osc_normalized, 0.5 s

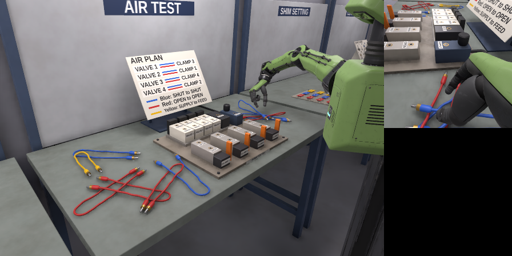R 321 -587 927, -28 40 -88, 85 52 -3, 18, tips 15 24 125, 15 69 126, 7 44 74, -10 40 66. Base. Camera 353 802 1361, 22 -89 -39, -97 -24 0

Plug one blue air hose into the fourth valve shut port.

[-0.070, 0.098, -0.111, 0.089, 0.024, 0.040, 0.63, 0.000, 0.000, 0.000, 0.000, 0.000, 0.000, 0.000, 0.000, 0.000, 0.000, 0.000, 0.000, 0.000, 0.000, 0.000]
